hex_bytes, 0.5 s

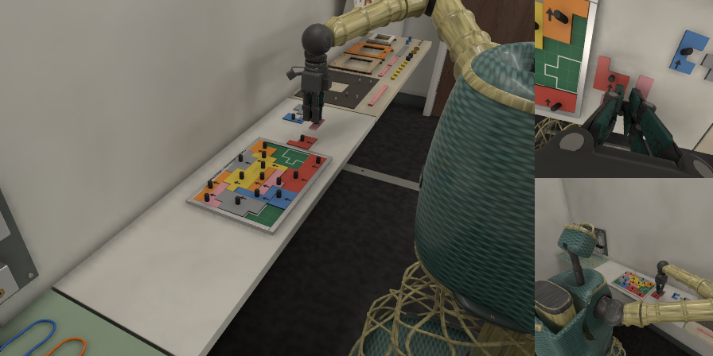R 143 571 1169, 1 100 0, 48 -1 88, 12. Camera 657, 0 57 82, 100 -1 0

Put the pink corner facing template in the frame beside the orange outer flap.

A332DF839800800800F09
